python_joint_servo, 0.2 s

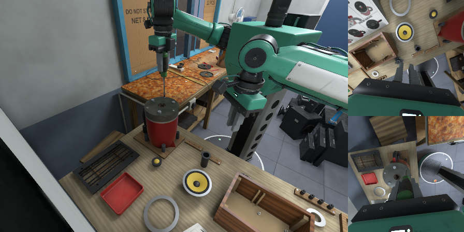R joints 108 25 -89 93 107 -98 -47, 574 -63 366, 0 0 -100, -90 -44 0, 29. L joints 99 59 -84 116 -80 100 -134, 501 284 297, 0 0 -100, -22 -98 0, 15. Torso joints 605. Base. Camera 837 516 602, -39 -69 -61, -88 46 4
right.servo_j([1.884, 0.432, -1.548, 1.622, 1.862, -1.707, -0.813])
right.gripper.move(0.029)
left.servo_j([1.725, 1.030, -1.470, 2.031, -1.397, 1.740, -2.344])
left.gripper.move(0.015)
torso.move(0.605)
base.move(0.000, 0.000, 0.000)

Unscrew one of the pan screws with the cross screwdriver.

right.servo_j([1.855, 0.427, -1.519, 1.621, 1.837, -1.725, -1.259])
right.gripper.move(0.000)
left.servo_j([1.724, 1.029, -1.471, 2.030, -1.398, 1.740, -2.345])
